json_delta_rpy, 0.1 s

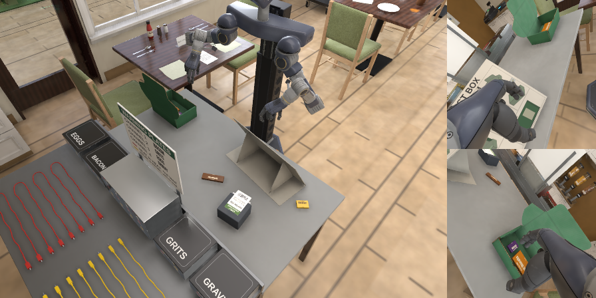R 358 -234 1003, 3 -8 -100, 94 35 0, 80, tips 15 -1 124, 23 94 125, 6 94 126, -10 40 66, -21 39 60. L 341 311 978, 0 0 -100, -71 70 0, 71, tips 15 -3 124, 24 -90 125, 7 -89 126, -10 -40 66, -22 -39 60. Base. Camera 1387 872 2035, -51 -43 -75, -65 76 0

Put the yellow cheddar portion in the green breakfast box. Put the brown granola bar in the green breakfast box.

{"right": {"position": {"x": 0.3, "y": 0.3, "z": 0.0}}, "left": {"position": {"x": 0.3, "y": 0.3, "z": -0.2}}, "base": {"forward": 9.6, "left": 27.7, "turn_left": 1.4}}
